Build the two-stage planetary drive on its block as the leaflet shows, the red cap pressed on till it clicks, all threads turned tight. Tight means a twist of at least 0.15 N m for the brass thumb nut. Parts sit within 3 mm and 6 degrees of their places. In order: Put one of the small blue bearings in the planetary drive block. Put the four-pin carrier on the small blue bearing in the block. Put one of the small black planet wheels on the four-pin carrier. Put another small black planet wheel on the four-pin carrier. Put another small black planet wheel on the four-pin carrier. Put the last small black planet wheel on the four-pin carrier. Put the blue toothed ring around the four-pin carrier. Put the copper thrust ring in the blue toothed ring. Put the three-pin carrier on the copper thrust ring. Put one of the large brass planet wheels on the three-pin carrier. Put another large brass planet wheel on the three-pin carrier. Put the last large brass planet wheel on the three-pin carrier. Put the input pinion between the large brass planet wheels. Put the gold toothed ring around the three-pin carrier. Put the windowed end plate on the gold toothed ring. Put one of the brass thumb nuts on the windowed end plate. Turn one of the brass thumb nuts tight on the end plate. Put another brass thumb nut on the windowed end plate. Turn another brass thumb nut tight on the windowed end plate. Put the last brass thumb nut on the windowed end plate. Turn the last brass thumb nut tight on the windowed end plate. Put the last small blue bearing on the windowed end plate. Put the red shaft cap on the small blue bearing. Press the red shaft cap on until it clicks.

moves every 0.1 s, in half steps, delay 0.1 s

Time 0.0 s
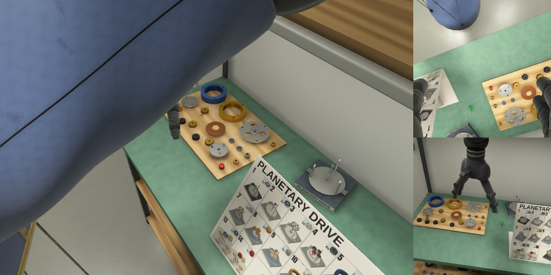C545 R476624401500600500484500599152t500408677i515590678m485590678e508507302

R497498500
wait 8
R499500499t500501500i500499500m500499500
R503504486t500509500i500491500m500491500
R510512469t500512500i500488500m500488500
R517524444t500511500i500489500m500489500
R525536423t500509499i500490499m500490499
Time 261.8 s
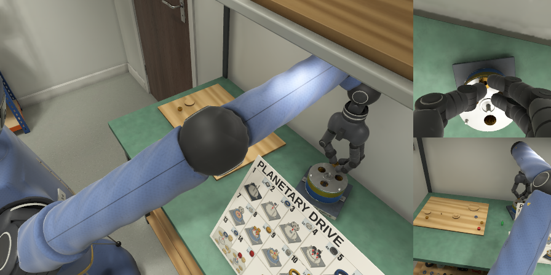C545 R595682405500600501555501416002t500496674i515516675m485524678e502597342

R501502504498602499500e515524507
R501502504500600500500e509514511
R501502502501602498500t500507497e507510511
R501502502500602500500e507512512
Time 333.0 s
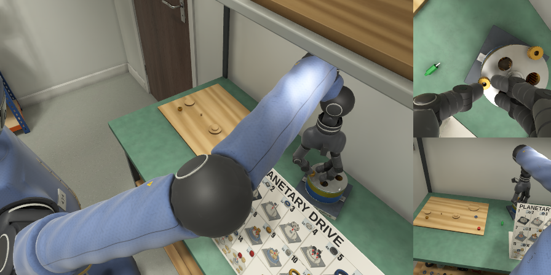C545 R576683394500600500599500486024t500480675i515524676m485531678e497593316

R501494498500408500500t500491502i500500502m500495500
R503496497500410500500t500500501m500494500
R505498497500416500500t500505500i500500501
R504496501500412500500
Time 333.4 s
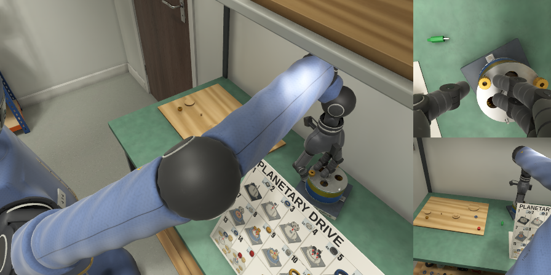C545 R577683394500600500587500549030t500472677i515524678m485525678e494588319

R503494503500408500500
R503496505501404498500e498496514
R503496505501404498500e505504510
R501498504500402500500e508508509
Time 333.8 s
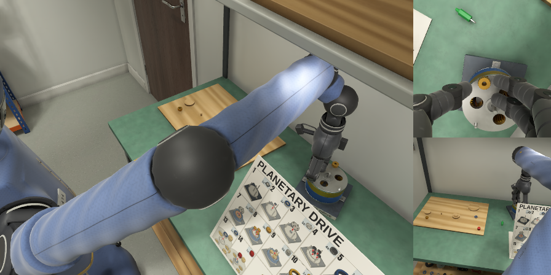C545 R578683395500600500536500593028t500474676i515525678m485525678e493586321

R500496506500402500500e509508511
R500496508498404499500e507508511
R498496506498402499500e505506510
R496498507500400500500e506506508
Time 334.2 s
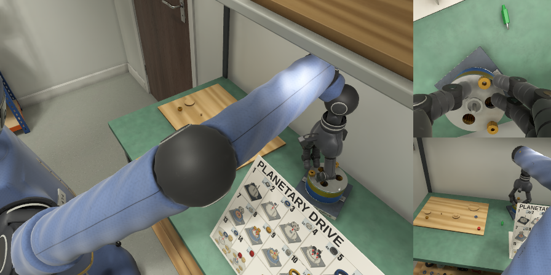C545 R578683396500600500466500594028t500474676i515525678m485525678e493587323

R496498507500400500500e504506507
R496496507500400500500e504504507
R494496506500398500500e504504507
R494496506500398500500e505504504
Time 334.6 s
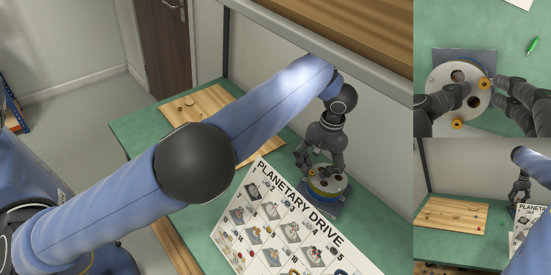C545 R578683397499600500412499547028t500474676i515525678m485525678e493586324

R493498504498398499500e503504503
R491496503499400498500e501502502
R491496503500400500500e502504501
R491496502500398500500e502504499
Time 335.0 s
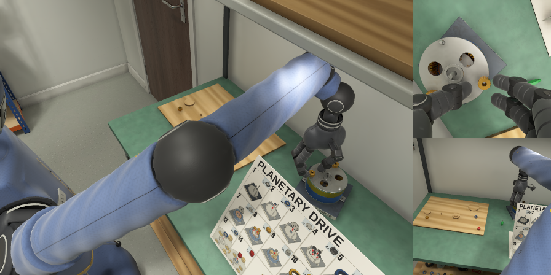C545 R577683398500600500403500476028t500474676i515525678m485525678e492586324

R492496500500398500500e502502499
R492496498500400500500e503504497
R492496498500400500500e503504497
R490498497500398500500e503504497
